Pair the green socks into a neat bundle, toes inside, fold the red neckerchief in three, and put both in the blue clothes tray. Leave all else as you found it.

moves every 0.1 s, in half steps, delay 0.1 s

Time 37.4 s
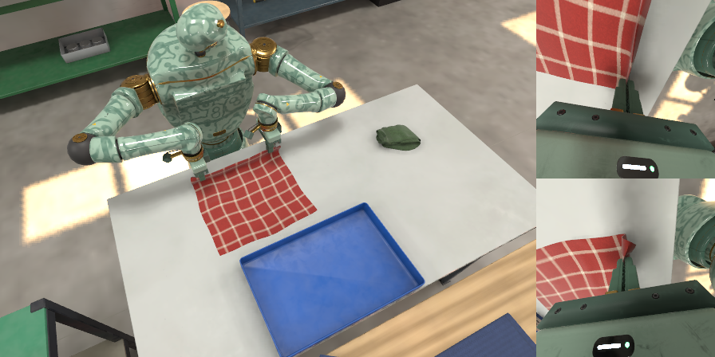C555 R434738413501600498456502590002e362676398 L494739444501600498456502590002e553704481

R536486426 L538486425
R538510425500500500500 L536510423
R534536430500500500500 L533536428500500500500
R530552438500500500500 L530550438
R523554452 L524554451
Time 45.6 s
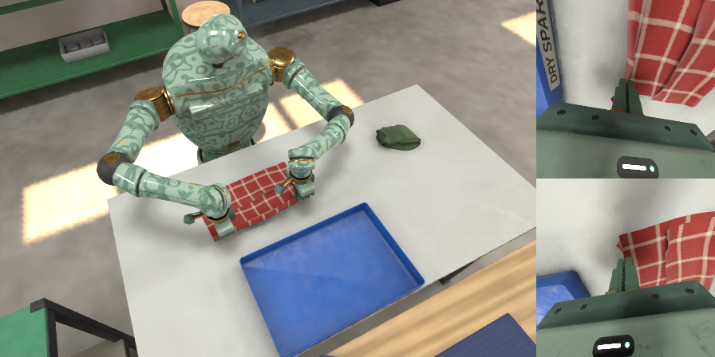C555 R457741361499600502455498589002e389678381 L519741393499600502455498589002e556705451

hold
hold
R491486516 L491488516
R483474534 L484474533
R474460550 L476462549499500498500
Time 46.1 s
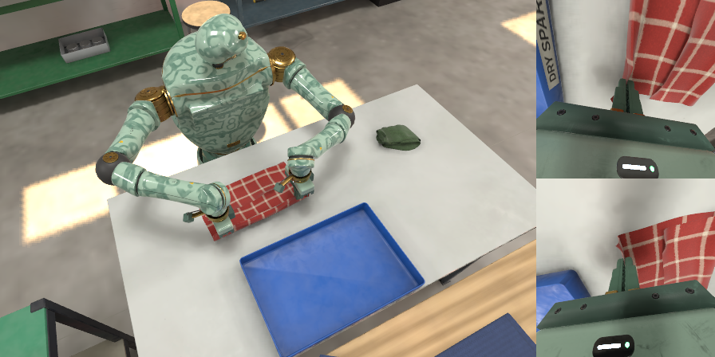C555 R456739362499600502455498589002e388677381 L518740395499600502455498589002e557705451

R469458561500500500500 L471460560e522466514
R467466567 L467468567500500500500e520472515
R463482572500500500500 L466484573e519480516
R463506572 L464506574500500500500e516496516
R465528571500500500500 L466528570e510514515
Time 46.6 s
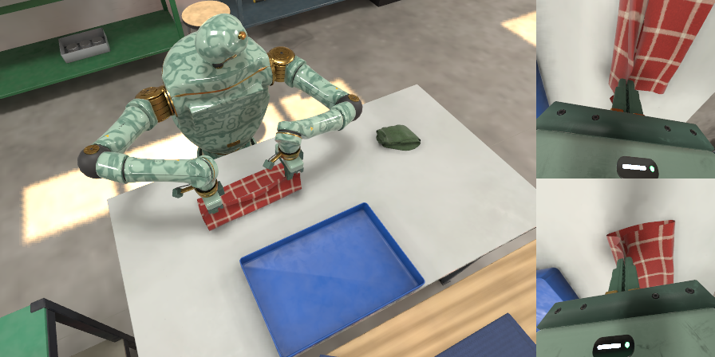C555 R448732379500600500455500589002e377673384 L509733411499600500455500589002e562697455

R469546563 L469544563e506528513
R471554557500500500500 L471552557e504538512
R478550545 L478550545500500500500
R483542534 L483540531
R491524519 L491522519
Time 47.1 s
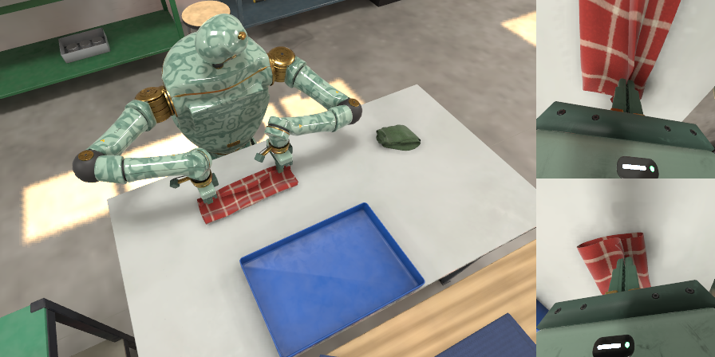C555 R441744393500600500455500589002e370679384 L502744425500600500455500589002e564704459

L496508508
hold
hold
hold
L500500500
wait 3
R498500504500500500518 L500500503500500500518
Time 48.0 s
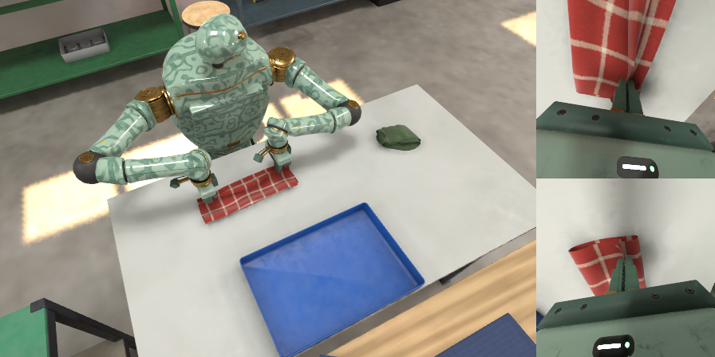C555 R440746395500600500455500589002e369681384 L502746426500600500455500589002e564706459

R496502508 L497502507
R489502522 L491502521
R483502534 L484500536
R478496545 L478496545
R476486546 L476486546
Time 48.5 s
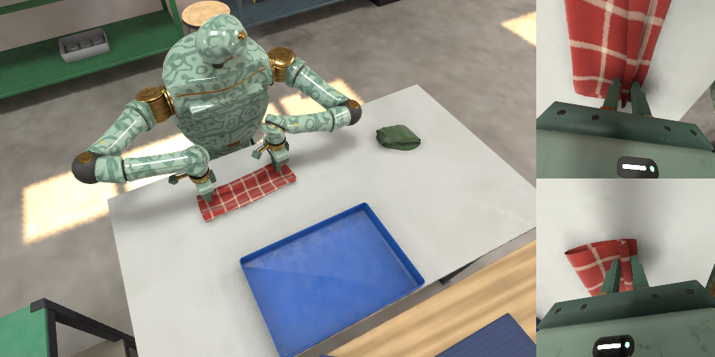C555 R438747400500600500455500589020e368681385 L499747431500600500455500589020e564706460

R483456534 L483458534e499462488
R491430516500494500500 L493430517500494500500e502440489
R502428499498474504500 L499428498498474504500
R508444490497452507500 L502444486497454507500
R513468484496440508500 L505468479496440508500
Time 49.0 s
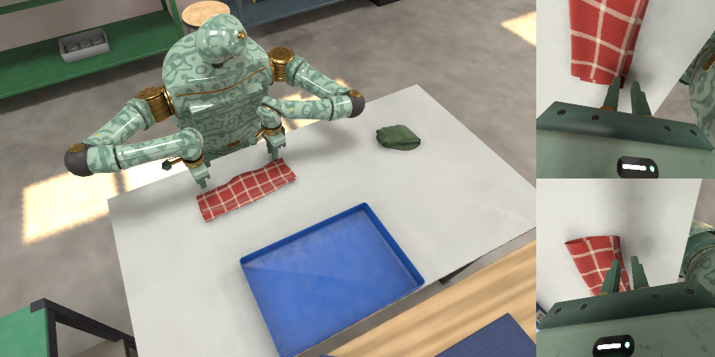C555 R435734405499600499444501583020e365675387 L496734436499600498444501583020e565695458

R515486480493436507500 L507488475493434507500
R515498480492434506500 L506498474492434506500e509494509
R515502480491434504500 L506502474492434506500
R513504481492432503500 L506504474491434504500
R513504481492432503500 L507504475490434502500
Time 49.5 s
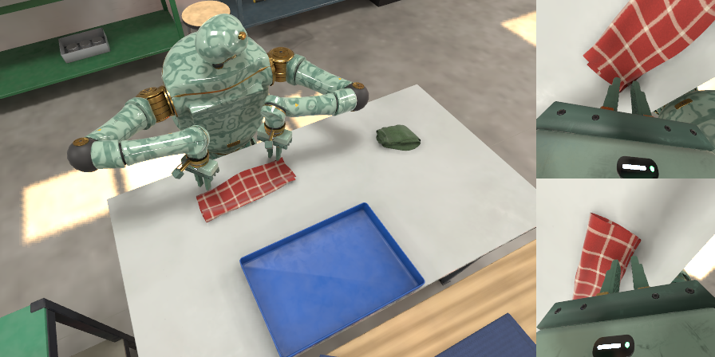C555 R439731399496599490408500538020e371669386 L498732429496599491407500538020e567689460

R513508481491434501500 L506506477490434502500
R515510480490434500500 L506508477488434501500
R515510480489434498500 L507510475488434501500e491484491
R513510481490436497500 L506510477490436500500e488486486
R511508485492446499500 L505508479492446499500
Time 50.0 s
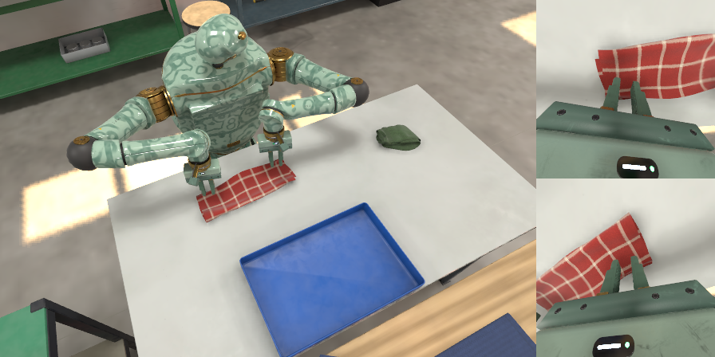C555 R443734394504598481402500479020e371667387 L500734423504598482402500479020e566683459

R509506489493460497500 L504506485493460497500
R504502495496478498500 L503504493496478498500
R502500499
R500500500500498500500
hold
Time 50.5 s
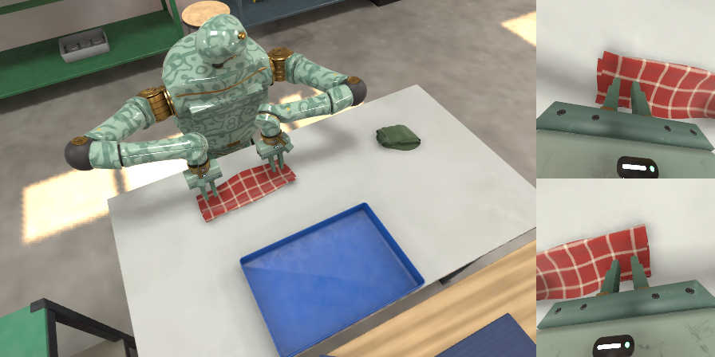C555 R444735392510597480411500455020e369668387 L501735420510597480411500455020e563680456

hold
R503512500499498498540 L499512506497496500540
R504528499496496498540 L498528511497494500540
R503546498496494498528 L498546514496494498528
R503554498496494498500 L498552511496494498500
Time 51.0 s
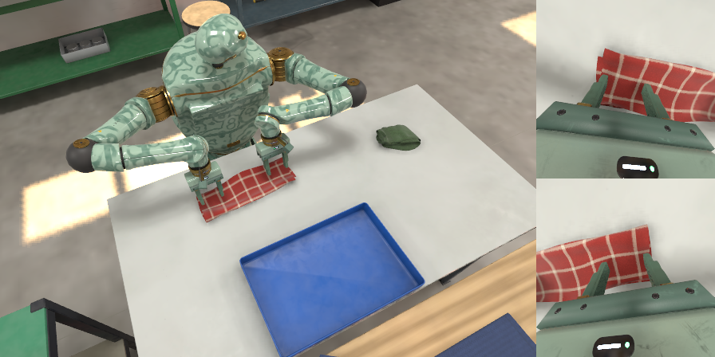C555 R445739391511597478412500453066e370670386 L501740421511597479412500453061e563681456

R502548499 L499546508497496500500
R501534502 L500534503
R500516503 L500518503
hold
hold
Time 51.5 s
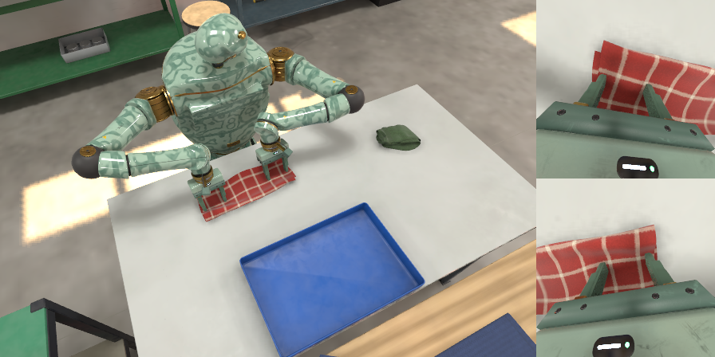C555 R445748391513596477413500451066e371675385 L500748422513596477413500450066e562687455

hold
R504506502500500500492 L496506498501500502492
R508506504 L492506496
R509506506 L489506495
R508506504502500499492 L489504495500500500492e494512492
R508506504 L492504496e495512493
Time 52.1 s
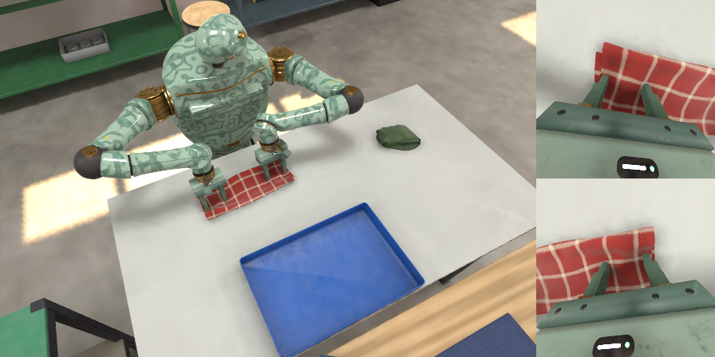C555 R447748392513596477413500451058e373675384 L499748422513597477413500451058e561687454

R508506504502500499492e513496498 L492504496500500503492e495508496
R509506506e513496498 L491504494
R509506506500500500492 L491504494500500500492
R508506504 L491504494500500500500
R508506504502500499492 L492504496501500502492
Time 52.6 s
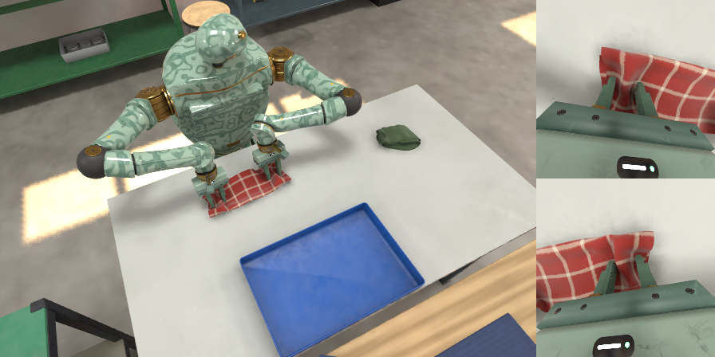C555 R449748393513596477413500451035e376674384 L497748421513597477413500450035e559688452

R508506504 L492504496
R508506504502500499492 L492504496498500501492
R508506504 L491504494
R508506504501500502492 L491504494500500500492
R508504504 L491504494
